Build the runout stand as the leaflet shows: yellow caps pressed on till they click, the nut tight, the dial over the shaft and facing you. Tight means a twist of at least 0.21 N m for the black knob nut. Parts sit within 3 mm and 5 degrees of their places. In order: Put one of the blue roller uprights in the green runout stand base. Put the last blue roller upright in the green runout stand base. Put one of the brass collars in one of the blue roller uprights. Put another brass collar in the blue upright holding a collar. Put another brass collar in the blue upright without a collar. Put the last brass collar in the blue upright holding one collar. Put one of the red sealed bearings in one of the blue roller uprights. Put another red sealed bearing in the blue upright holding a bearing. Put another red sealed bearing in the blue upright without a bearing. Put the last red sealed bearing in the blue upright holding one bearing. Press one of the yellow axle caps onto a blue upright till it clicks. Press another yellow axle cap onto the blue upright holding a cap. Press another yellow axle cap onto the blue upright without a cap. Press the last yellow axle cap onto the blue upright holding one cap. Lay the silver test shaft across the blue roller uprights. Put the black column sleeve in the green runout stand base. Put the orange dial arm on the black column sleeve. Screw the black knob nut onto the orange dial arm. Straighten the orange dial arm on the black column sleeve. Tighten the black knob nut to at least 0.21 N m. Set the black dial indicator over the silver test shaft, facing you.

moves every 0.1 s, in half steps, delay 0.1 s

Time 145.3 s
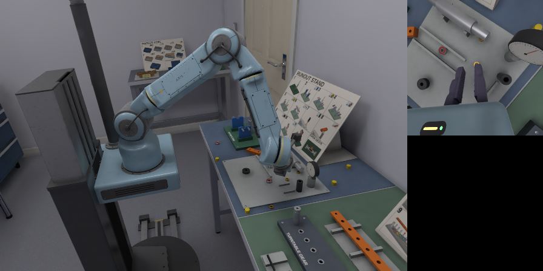C527 R557635444539572557583500444019e509530450

R504514499504502499500
R502506506502500499500
hold
hold
hold
hold
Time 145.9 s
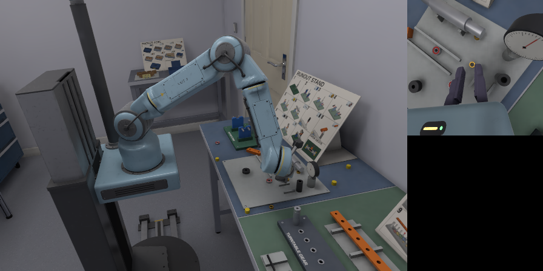C527 R558637444540571559583500444019e510532448

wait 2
R500504503
R502510506
R506522511
R507528512
R507528512
R505524509
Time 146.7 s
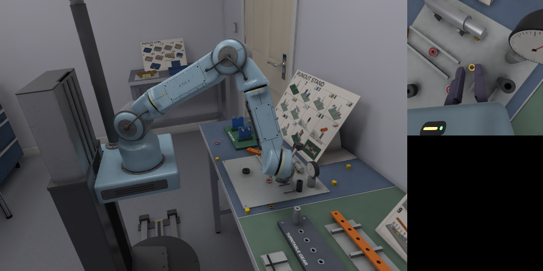C527 R559642446540571559583500444019e513536449

R505516506
R503508503
R500502503
R498502501500500500487
hold
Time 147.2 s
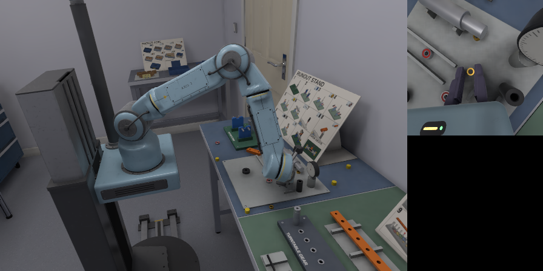C527 R560645447540571559583500444019e514538449

hold
hold
hold
hold
R500498500
R500490500
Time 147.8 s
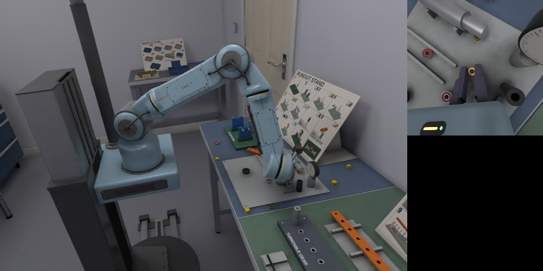C527 R559645447540571559583500444013e514538449

R498472501498500501500
R495452504497500503500
R493428516493498504500
R489410527488494505500
R486406543481492508500
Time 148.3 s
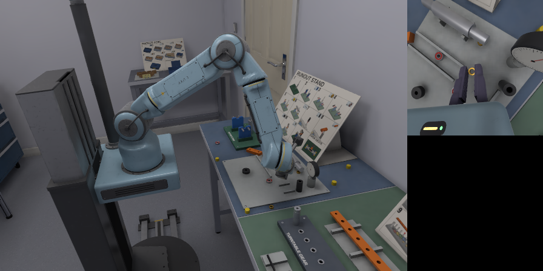C527 R558632449538574556583499445013e506525457

R482414554476492512500
R473442574470488517500
R461472589462484520500e446454596
R456492601458482524500e447464587
R455498606456480528500e452476581
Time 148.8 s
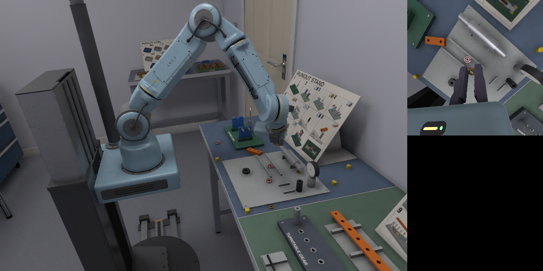C527 R551616468521591537589498455013e491509480

R457502605457480530500e465490580
R458504604459480529500e473502584
R458504604462480523500e473512597
R459506608461480516500e463522613
R462504611461480506500e454522608
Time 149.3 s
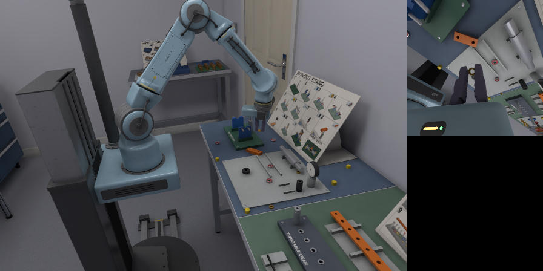C527 R539616496494600502596506472013e482510505

R468502612464482494500e450514587
R472498608466482484500e442514584
R472498608465480482500e431526595
R471496609464480481500
R468494612462482482500
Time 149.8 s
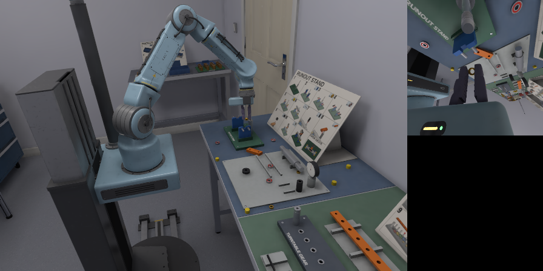C527 R531616526506595468599491490013e465516530

R465496612462482482500
R468508609462482485500
R471522601465484485500
R477548586470488488500
R478564565475490492500
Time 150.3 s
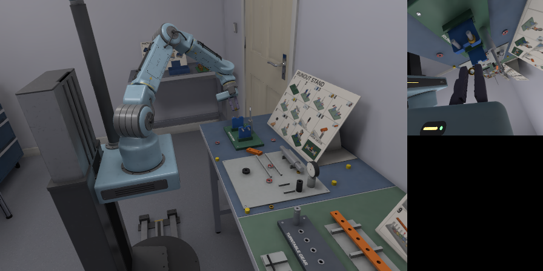C527 R522619555526576441596476511013e448538554

R488558530483494496500
R495540507490496498500
R499520493
R502508490
hold
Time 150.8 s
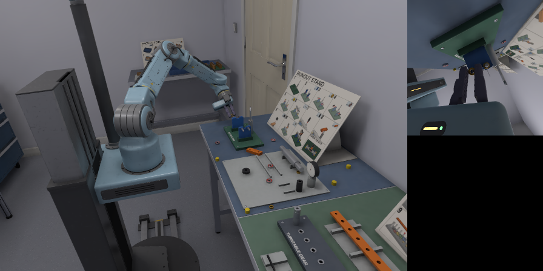C527 R520630560531568434595474518013e447548559

R502500496
hold
hold
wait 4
R500496497504500499500
R502494493507500499500
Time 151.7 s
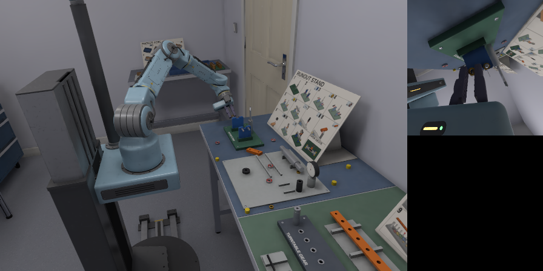C527 R520630559531569434595474518013e447547559

R504496492506500501500
R504500489
R502500490
R502498490
R502500490
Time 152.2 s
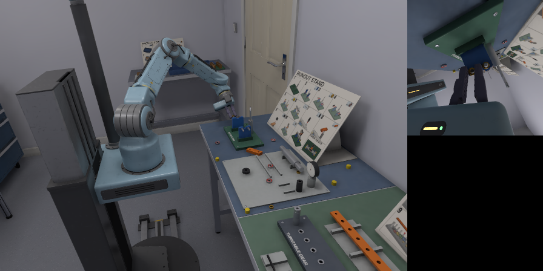C527 R521629557531571437595474517013e447545557

R503500487
R504500486
R503498487
R503498487
R503498487
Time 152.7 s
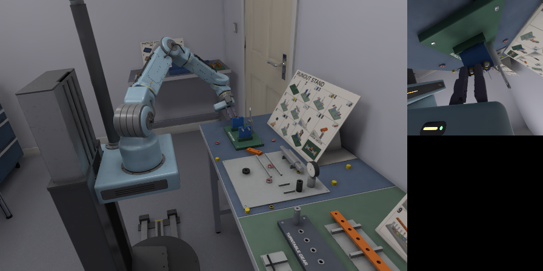C527 R521629554531571437595474517013e448544557

R501500489
R501500489
R501500489498500501500
R501500492
R499500496
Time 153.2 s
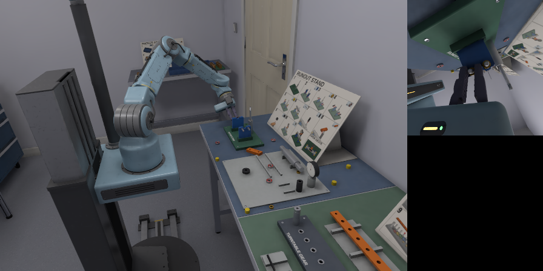C527 R522629552531571437595474517013e448543557

R500500500
hold
hold
R499500498500500500515
R499500498500500500506
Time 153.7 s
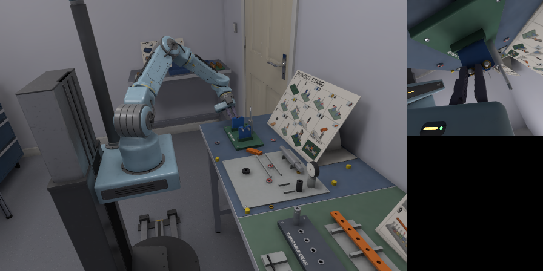C527 R522629552530571436595474517013e448543557

hold
hold
hold
R502500499
R503500500
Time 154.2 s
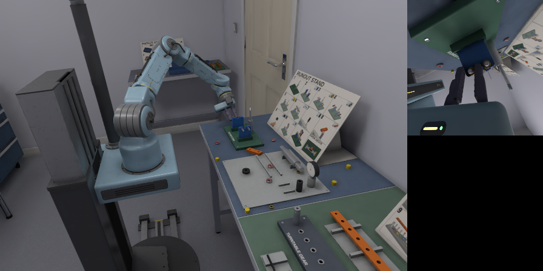C527 R522629552530571436595474517019e448543557

R501496502
R498492501
R496480501498496504500
R493470504496492508500
R493466498491482520500
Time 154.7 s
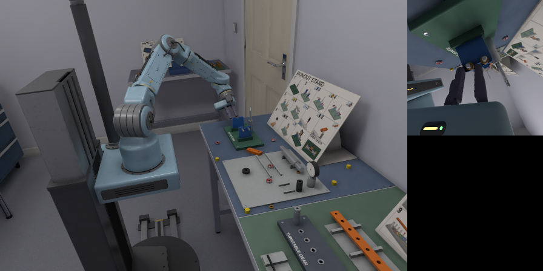C527 R521625552530571436595477520019e447540555

R494466487485470535500
R501474458483462545500
R506484425481458549500
R508490403481454552500
R510492389482454554500
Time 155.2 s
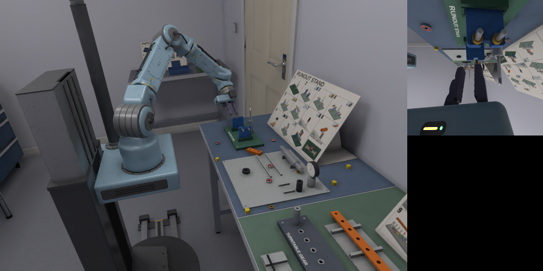C527 R522619538524572435582521553019e454528546

R509494382483454552500
R511498380486456553500
R511500380485454554500
R511502380486454553500
R512502382486454553500
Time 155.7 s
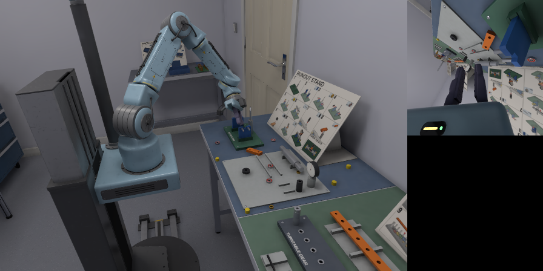C527 R524619505516573433532560573019e467517530

R516500381489456553500
R516500381489456553500
R516500378490454554500
R515500379492454553500
R515498376492454553500
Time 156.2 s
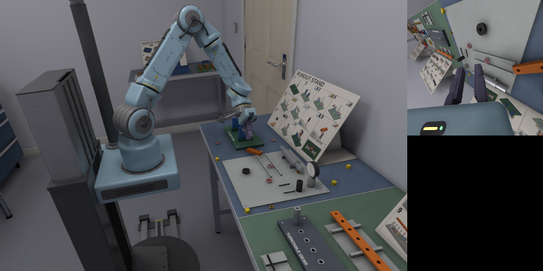C527 R529619472508573432467566567019e481513512

R513498381493454555500
R513502383495454553500
R513518381496454555500
R513534386496454555500
R512548392497454554500
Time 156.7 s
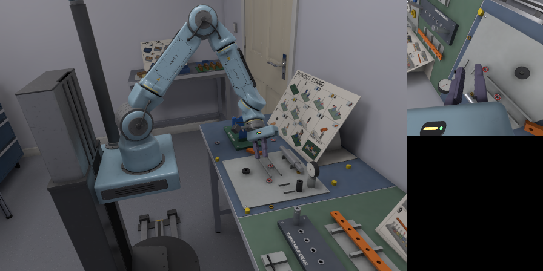C527 R532623440500572430415537538019e495516493

R510558399499456552500
R509560413500462547500
R508554431499470537500
R503540453501480523500
R500526474500490510500
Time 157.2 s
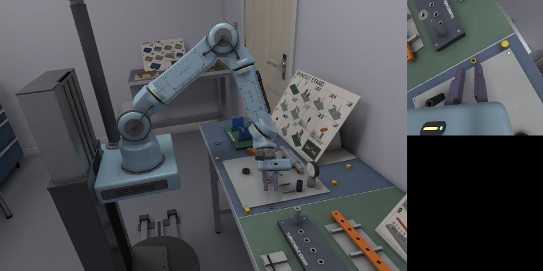C527 R534637419494571430400501509019e509529480

R498512491
R500504497
hold
R500500500
hold
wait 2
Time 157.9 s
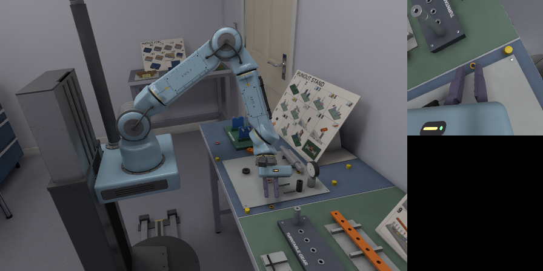C527 R534639417495571429400500507019e510530480

R502506499
R502512496
R501520492
R498526488
R497526490
R497522490
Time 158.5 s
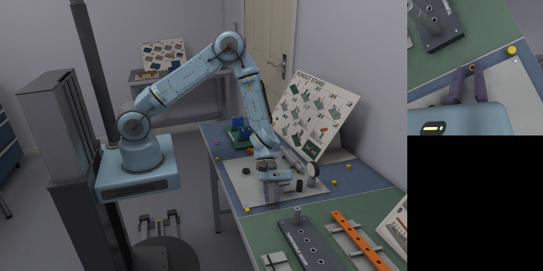C527 R534643416495571429400500507019e513535480

R499514493
R501506494
hold
hold
R500500500500500500487
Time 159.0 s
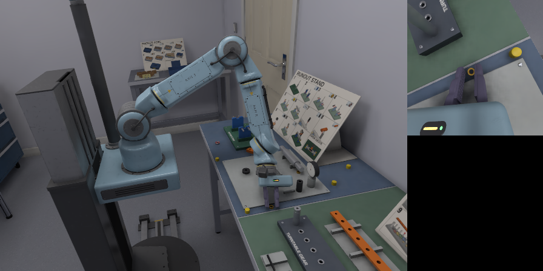C527 R534646414495571429400500507019e514537480

hold
hold
hold
hold
hold
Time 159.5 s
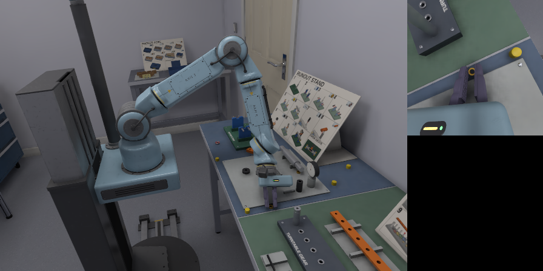C527 R534646414495571429400500507013e514537480

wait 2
R500496500
R500490503
R499480511506500501500
R499472527514498501500
R495476561529498504500
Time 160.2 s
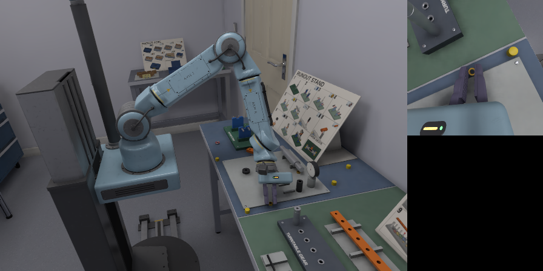C527 R534642417495574433400499507013e511531478

R493482596546498506500
R493486617559496509500
R493488624564494509500
R491486631566494508500
R487482632566494505500
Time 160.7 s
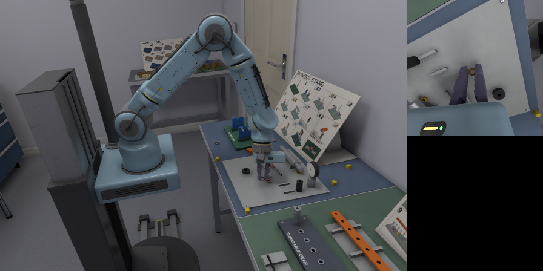C527 R531638447491597476400491499013e499516456

R483482638568492504500
R485482639569492503500
R489482644571494504500
R493482643572494503500
R493480637570494500500
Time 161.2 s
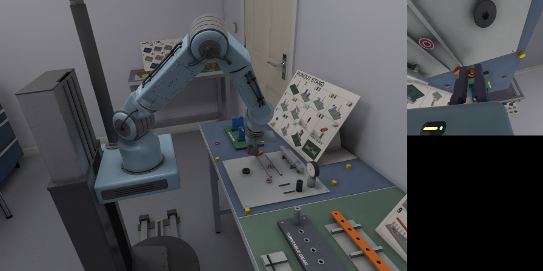C527 R528632489487590542401493485013e497522431

R493474630566496498500
R492480610551498499500
R495492582534498501500
R495502553520500499500
R497506528
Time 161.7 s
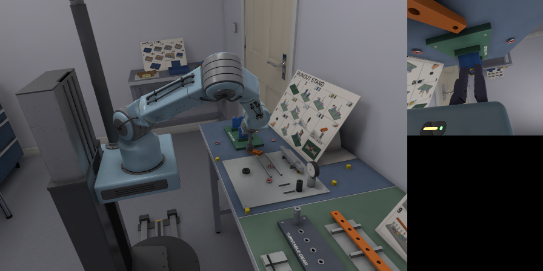C527 R526629511487571569402500481013e504542419

R497504513
R498502507501500502500
hold
hold
hold
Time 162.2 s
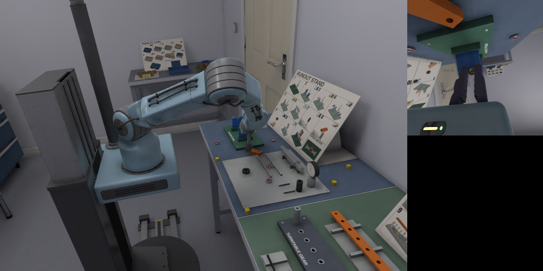C527 R526630512487570570402500481013e505543419

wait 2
R500502500497500500500
R500500503494500499500
R499500506493500498500
R499500508
R498500510497500500500
R496500511
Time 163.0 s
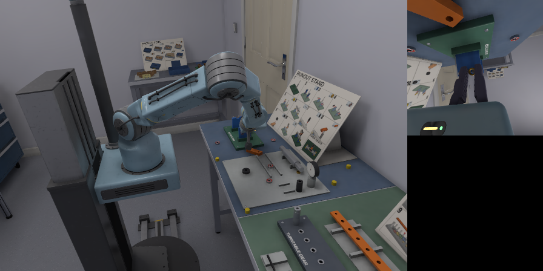C527 R526630514488573567402500482013e505540424

R496500511
R499500511
R499500511
R499500508
R499500508
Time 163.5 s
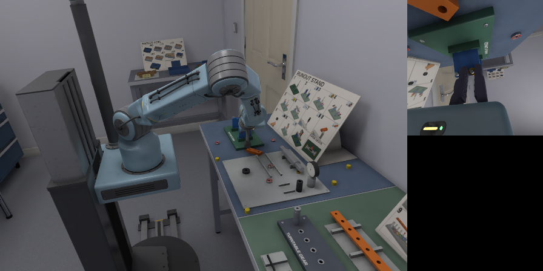C527 R525630517488574567402500481013e506539426

R499500508
R499500508
R498500510
R499500511
R499500511
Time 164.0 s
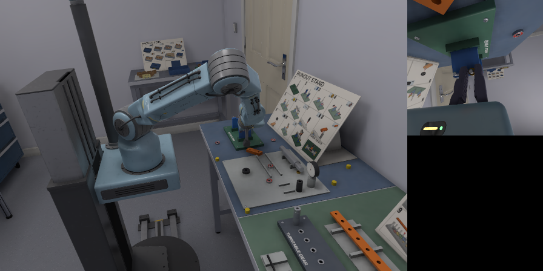C527 R525630519488574567402500481013e507539428

R499500508
R500500503
R502502499
hold
hold
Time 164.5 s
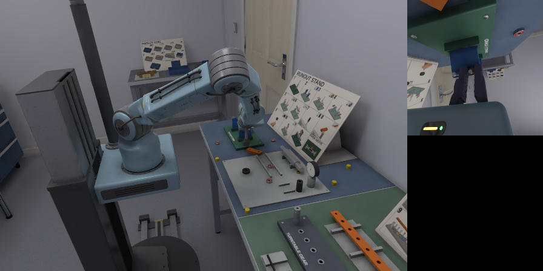C527 R525630519488574567402500481013e507539428

R500500500500500500514
R500500500500500500506
hold
hold
hold
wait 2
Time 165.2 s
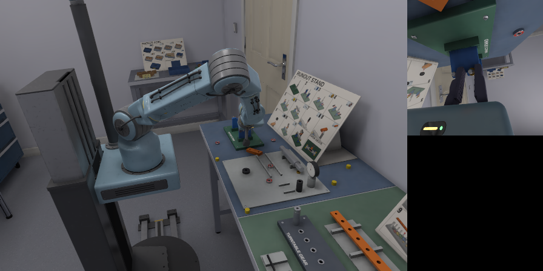C527 R524630519487573567402500481019e507539428

R500500500
R497500500
R497498497
R501494494
R507486484497500500500
R516482472493500498515
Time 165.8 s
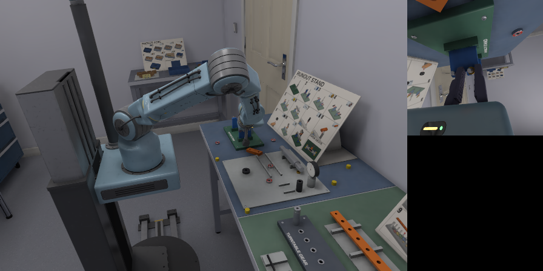C527 R524629519487574567402500481019e506538427

R533486452483500496500
R552494434472500494500
R566498423462500495500
R574500416458500493500
R580500414455500493500
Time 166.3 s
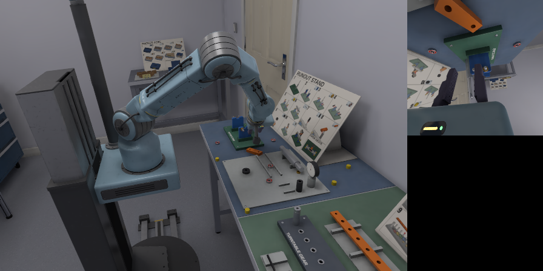C527 R539627500492589544402500481034e501525435

R583502412454500491500
R584504413454498491500
R584506413456498490500
R568510429464500494500
R546516449473500496500
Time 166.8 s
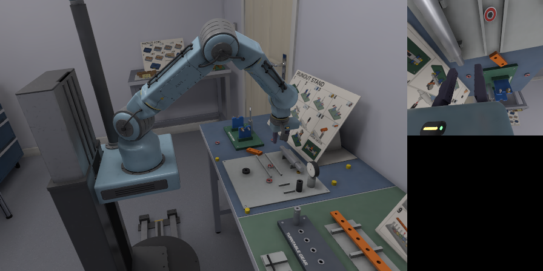C527 R558627479498599510402500481034e504523449

R526520471485500497500
R511518488493500498500
R503512497
hold
hold
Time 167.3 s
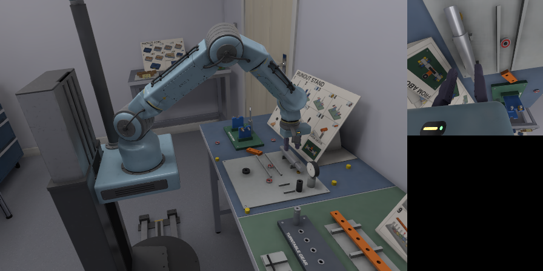C527 R563631474500600501402500481034e506526452

R500502500
hold
hold
hold
R500506500
R500516500
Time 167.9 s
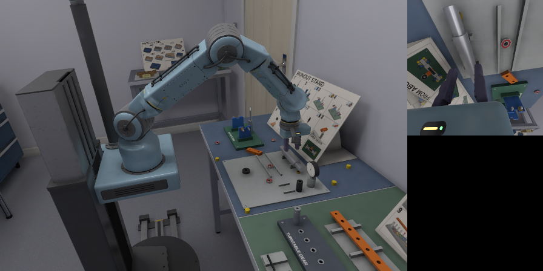C527 R563632474500600501402500481034e507526452

R502528499
R502536499
R503536500
R501530502
R500518500
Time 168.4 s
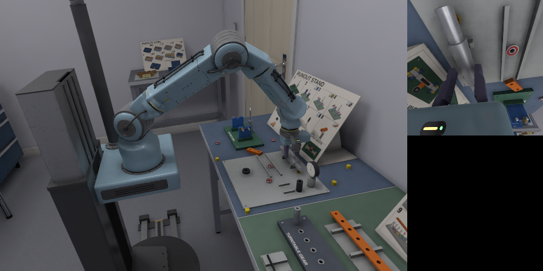C527 R564640474500600500402500481034e510531452

R499510498500500500503
R502504499
R503502500
R503500500500500500495
hold
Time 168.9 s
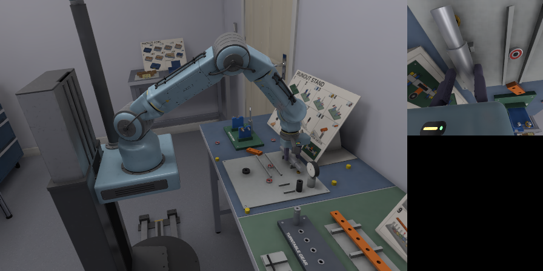C527 R564642474499600500402500481035e511533452

hold
R500500500500500500484
hold
hold
hold
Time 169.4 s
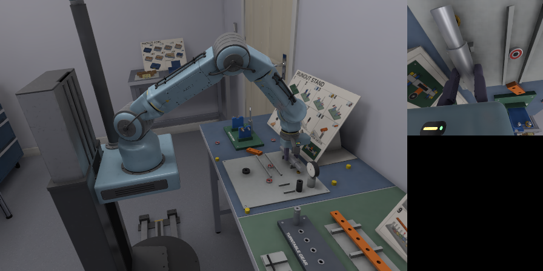C527 R564642474499600500402499481027e511533452

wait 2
R501496502
R501490502
R497476503
R490466500500500497500
R469476497
